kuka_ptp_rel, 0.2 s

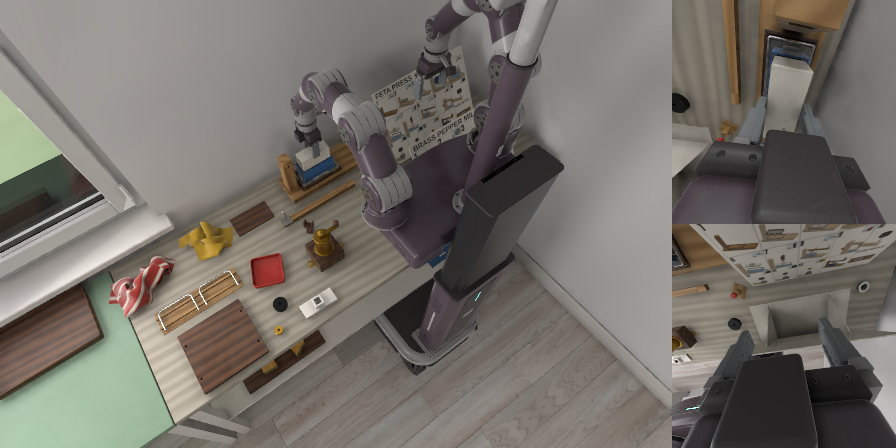R joints 6 2 20 120 0 37 -6, 352 -219 350, 0 0 -100, 0 -100 0, 94. L joints -3 42 39 62 0 37 93, 520 161 163, 0 0 -100, 100 -2 0, 48. Torso joints 833. Base. Camera -404 583 1345, 45 -23 -86, -56 -82 -7

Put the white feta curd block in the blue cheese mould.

L: PTP_REL {A1 0.00, A2 0.55, A3 0.13, A4 -0.21, A5 0.00, A6 -0.47, A7 0.00}
L: GRIP(42.8)
